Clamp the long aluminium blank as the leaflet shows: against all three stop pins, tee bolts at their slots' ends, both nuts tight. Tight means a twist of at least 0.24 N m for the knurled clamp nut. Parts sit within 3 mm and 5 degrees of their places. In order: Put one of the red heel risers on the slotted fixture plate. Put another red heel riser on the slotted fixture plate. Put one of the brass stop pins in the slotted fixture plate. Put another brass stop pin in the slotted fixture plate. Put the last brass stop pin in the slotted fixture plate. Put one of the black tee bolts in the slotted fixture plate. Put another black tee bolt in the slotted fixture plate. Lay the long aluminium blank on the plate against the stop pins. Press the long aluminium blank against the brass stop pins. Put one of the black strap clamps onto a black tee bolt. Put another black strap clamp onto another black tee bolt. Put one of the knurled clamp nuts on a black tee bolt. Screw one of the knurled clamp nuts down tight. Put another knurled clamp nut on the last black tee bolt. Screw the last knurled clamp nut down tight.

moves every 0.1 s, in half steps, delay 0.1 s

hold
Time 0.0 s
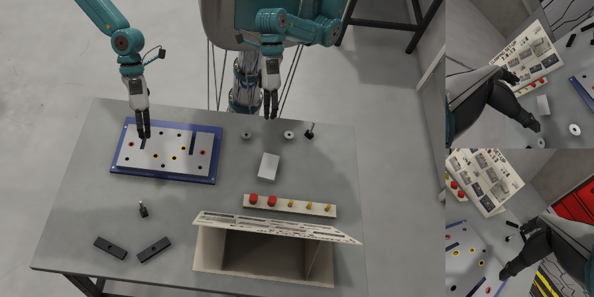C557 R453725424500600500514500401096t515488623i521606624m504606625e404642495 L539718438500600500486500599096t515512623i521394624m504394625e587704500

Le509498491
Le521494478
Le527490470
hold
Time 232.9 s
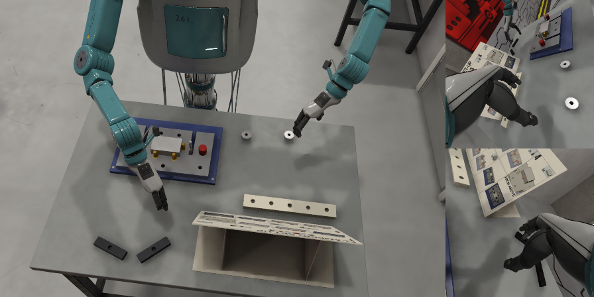C557 R460765384500600500551500414072t515506625i521601626m504585625e411715467 L577747438501600499579500561083t515502625i521405626m504404625e623674513

Rt500502500i500493500m500501500
Ri500493499m500501500
Rt500501500i500494498
Ri500493499
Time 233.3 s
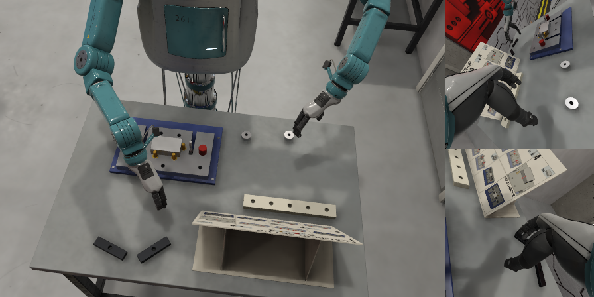C557 R460765384500600499551499414065t515508624i521591625m504586625e411715467 L577747438501600499579500561083t515502625i521405626m504404625e623674513

Rt500503500i500502500m500499500
Rt499500500i501498500m500499500
R497500500t500499500i501496500m499500500 B500500501
R494500501i500495500m500501500 B500500502
R490500503500502500500 B500500504
R486500502 B500500506
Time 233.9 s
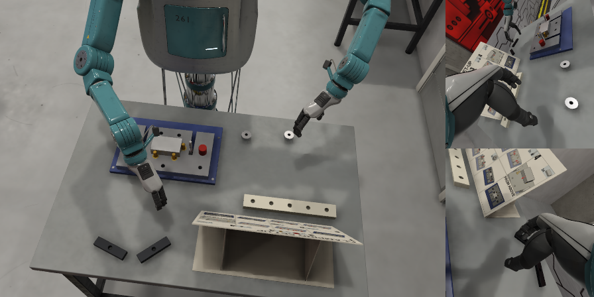C557 R459765384500600499551499414062t515508624i521586625m504586625e411715467 L578747438501600499579500562083t515502625i521405626m504404625e623674514

R482500504500504500500 B500500508
R479500505500504500500 B500500510
R477500505500504500500 B500500511
R474500506500506500500 B500500513
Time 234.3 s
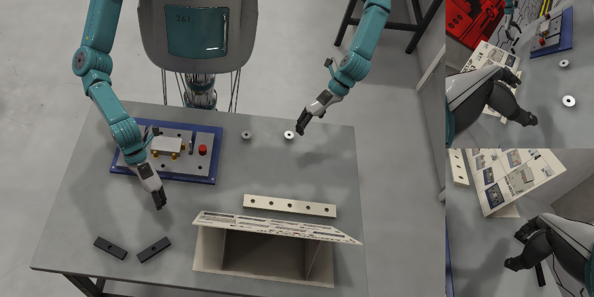C557 R459765384500600499551499414062t515508624i521586625m504586625e409716466 L580747441501600499577500563083t515502625i521405626m504404625e624674518

R468500507502506501500 B500500514
R465502507502506501500 B500500516
R463500508500506500500 B500500517
R460500508500508500500e466500513 B500500518
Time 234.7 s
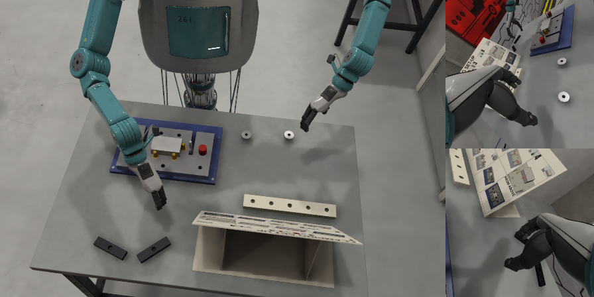C557 R460765384500600500551500414062t515508624i521586625m504586625e407717465 L585747445501600499574500567083t515502625i521405626m504404625e624674524

R457500509500508500500 B500500519
R457500509500508500500 B500500520
R456500510500510500500 B500500521
R453500511500510500500 B500500522
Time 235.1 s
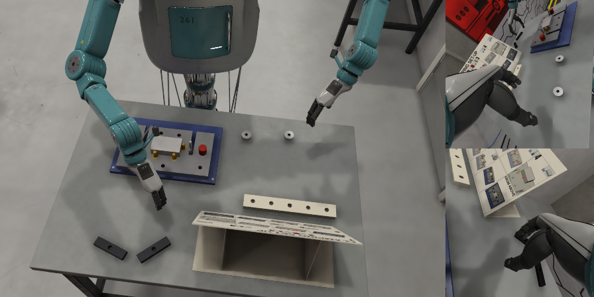C557 R459765384500600499551500414062t515508624i521586625m504586625e404717463 L590747451501600499570500571083t515502625i521405626m504404625e625675533

R450500511500510500500 B500500523
R449500510500510500500 B500500524
R449500510500510500500 B500500524
R450502511500508500500 B500500524
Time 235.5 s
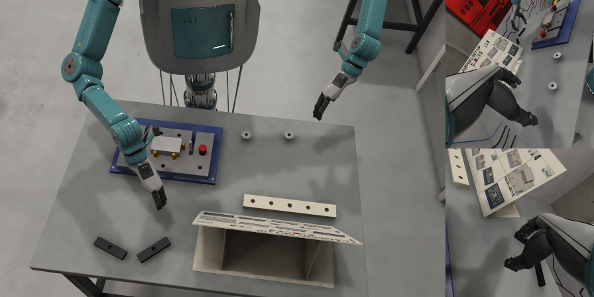C557 R460765384500600499551499414062t515508624i521586625m504586625e402718461 L596747459501600499564500577083t515502625i521405626m504404625e624675543

R447500512500510500500 B500500523
R447500512500510500500 B500500523
R447500512502510501500 B500500524
R450500511500510500500 B500500524
